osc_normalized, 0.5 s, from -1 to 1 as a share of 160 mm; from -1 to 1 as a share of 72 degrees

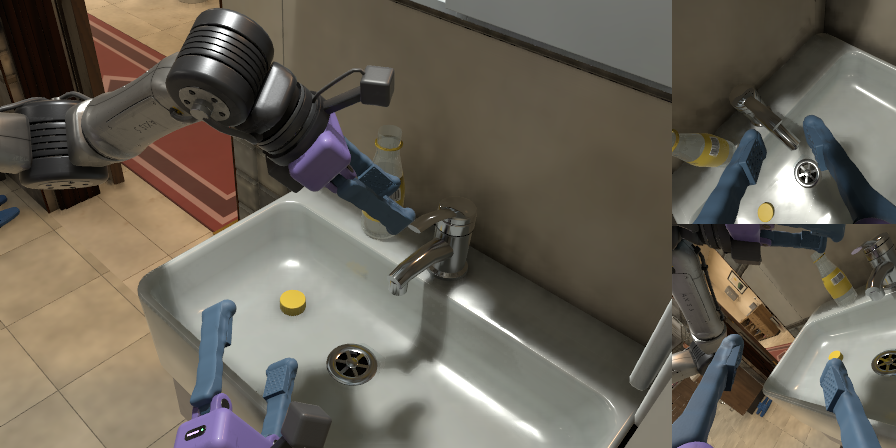R 496 194 968, 3 100 0, 57 -2 -82, 74. L 621 331 1026, 70 11 -70, 16 -99 0, 37. Camera 549 -157 1401, 4 77 -64, 100 -2 3

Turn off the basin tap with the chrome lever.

[0.000, 0.000, 0.000, 0.000, 0.000, 0.000, -0.47, -0.352, -0.235, 0.105, -0.001, 0.003, -0.001, -0.61]
